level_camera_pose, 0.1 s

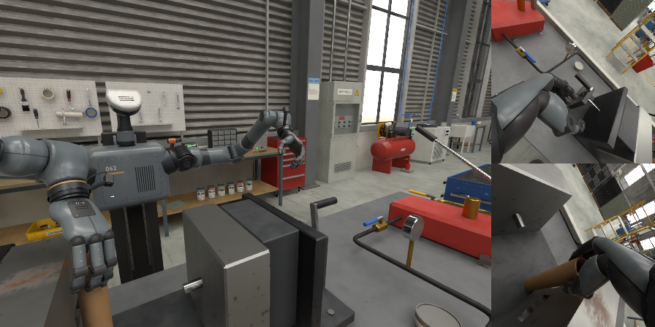R -286 281 362, -12 98 -17, 83 1 -55, 39, tips 16 20 123, 26 76 125, 6 75 124, -15 69 121. L 156 169 846, -47 48 -74, -85 -48 23, 45, tips 17 -16 123, 26 -78 125, 6 -78 124, -15 -79 121. Camera 549, 0 22 98, 100 2 0
R428570341488598483583501445039t500500500i500500500m500500500r500500500 L539542462453548426415452523045t500500500i500500500m500500500r500500500

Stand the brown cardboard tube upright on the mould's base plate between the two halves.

R428574340488598483583501445024t503512499i499491499m500496499 L541547461457538418419444517045
